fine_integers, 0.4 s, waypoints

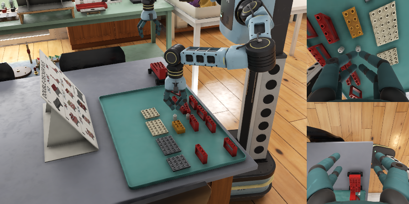R 459 -281 921, 0 0 -100, -98 -21 0, 80, tips 19 -48 131, 19 48 131, -19 48 131, -19 -48 131. L 407 341 827, 0 0 -100, 99 -14 0, 2, tips 19 10 131, 19 -9 130, -19 -9 131, -19 10 131. Base. Camera 574 1417 1510, -6 -85 -52, -100 9 -3
45904,-28138,92083,-24472,19676,71,7975,1858,-4815,13085,1857,4780,13133,-1857,4820,13131,-1857,-4827,13134,40663,34059,82747,-23665,-20612,-28,228,1868,986,13062,1857,-862,13028,-1857,-934,13077,-1857,962,13076,0,0,0

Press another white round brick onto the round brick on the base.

45905,-28131,92084,-24476,19680,64,8010,1858,-4814,13086,1857,4864,13121,-1857,4866,13123,-1857,-4923,13120,40771,33674,81156,-23812,-20558,37,376,1867,939,13003,1857,-1005,13076,-1857,-1079,13116,-1857,1078,13114,-12,12,0
